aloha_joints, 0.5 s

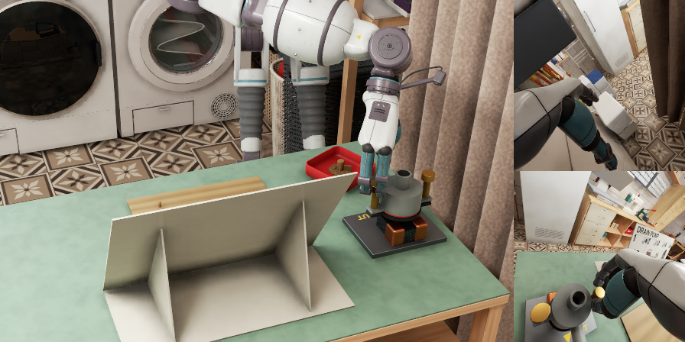R joints 102 13 -95 72 50 -82 94, 879 47 139, 0 2 -100, 88 -47 -1, 27, tips 22 34 153, 35 81 155, 8 81 154. L joints 35 46 37 87 49 -95 -27, 573 776 199, 0 0 -100, -100 0 0, 119, tips 21 13 152, 30 -130 154, 6 -130 154. Torso joints 514. Camera 2231 -368 1035, -84 11 -53, 12 99 2
[0.605, 0.806, 0.642, 1.517, 0.854, -1.661, -0.472, 1.00, 0.021, 0.013, 0.152, 0.030, -0.130, 0.154, 0.006, -0.130, 0.154, 1.787, 0.223, -1.659, 1.260, 0.866, -1.424, 1.635, 0.23, 0.022, 0.034, 0.153, 0.035, 0.081, 0.155, 0.008, 0.081, 0.154, 0.514]

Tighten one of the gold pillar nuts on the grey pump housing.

[0.605, 0.806, 0.643, 1.518, 0.854, -1.661, -0.472, 1.00, 0.021, 0.013, 0.152, 0.030, -0.130, 0.154, 0.006, -0.130, 0.154, 1.800, 0.226, -1.647, 1.269, 0.874, -1.440, 1.627, 0.24, 0.022, 0.033, 0.153, 0.034, 0.083, 0.155, 0.009, 0.083, 0.154, 0.514]
